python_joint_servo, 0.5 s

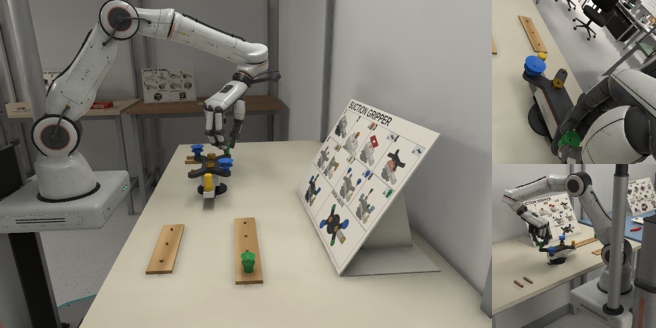R joints -18 28 83 -64 135 109, 532 80 973, -4 -2 -100, -77 -64 4, 12, tips 22 48 176, 34 81 178, 9 82 177, -15 61 79, -31 59 72. Torso joints 455. Base. Camera 559 -977 1253, 3 95 -31, 100 -4 -2
arm.servo_j([-0.318, 0.491, 1.445, -1.119, 2.351, 1.897])
arm.gripper.move(0.012)
arm.move_thumb(0.022, 0.048, 0.176)
arm.move_index(0.034, 0.081, 0.178)
arm.move_middle(0.009, 0.082, 0.177)
arm.move_ring(-0.015, 0.061, 0.079)
arm.move_little(-0.031, 0.059, 0.072)
torso.move(0.455)
base.move(0.000, 0.000, 0.000)

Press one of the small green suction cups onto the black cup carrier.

arm.servo_j([-0.319, 0.498, 1.457, -1.095, 2.320, 1.923])
arm.gripper.move(0.000)
arm.move_thumb(0.025, 0.069, 0.169)
arm.move_index(0.031, 0.069, 0.174)
arm.move_middle(0.009, 0.072, 0.173)
arm.move_little(-0.030, 0.059, 0.073)
